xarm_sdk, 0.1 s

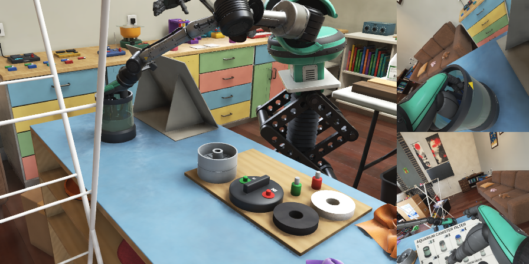R 521 -67 393, -14 85 -51, 97 22 12, 96, tips 15 -12 123, 21 106 124, 4 106 125, -13 107 122, -28 104 102. L 669 289 81, 5 5 -100, -88 47 -2, 25, tips 14 -26 124, 24 -66 126, 6 -66 126, -10 -43 56, -22 -42 50. Base. Camera 309 1463 526, 6 -92 -39, -100 -7 1
right.set_servo_cartesian([520.5, -67.1, 393.2, 167.2, -58.6, 114.0])
right.set_gripper_position(850)
right.move_thumb(15.0, -12.0, 123.1)
right.move_index(21.1, 105.6, 124.2)
right.move_middle(4.0, 106.2, 125.3)
right.move_ring(-12.5, 106.7, 121.6)
right.move_little(-28.1, 104.4, 102.2)
left.set_servo_cartesian([669.0, 289.3, 80.5, -178.7, 3.8, -117.7])
left.set_gripper_position(217)
left.move_thumb(14.1, -26.3, 124.2)
left.move_index(24.5, -66.0, 125.6)
left.move_middle(5.9, -65.6, 125.8)
left.move_ring(-10.2, -42.9, 56.1)
left.move_little(-22.0, -42.1, 50.5)
base.move(0.0, 0.0, 0.0)

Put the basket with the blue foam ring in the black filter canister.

right.set_servo_cartesian([520.4, -67.2, 393.3, 167.2, -58.6, 114.0])
left.set_servo_cartesian([669.4, 289.2, 109.6, -178.6, 3.7, -117.8])
left.set_gripper_position(318)
left.move_thumb(15.1, -20.7, 124.3)
left.move_index(24.0, -72.0, 125.6)
left.move_middle(5.9, -72.1, 125.8)
left.move_ring(-10.2, -41.3, 59.1)
left.move_little(-21.5, -40.6, 53.5)
base.move(0.1, 0.1, 0.0)
